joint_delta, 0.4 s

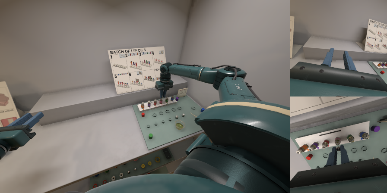R joints 83 71 -92 78 90 -82 25, 466 -496 105, 0 0 -100, -31 -95 0, 13. L joints -61 136 33 118 -36 -43 -36, 562 141 244, 86 -50 -14, -50 -86 0, 32. Torso joints 416. Base. Head -37 38. Camera 98 -53 536, 63 -48 -61, -61 -79 0

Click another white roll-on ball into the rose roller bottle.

R492484501474498509491494 L500500500500499500500500 B500500500 E501500
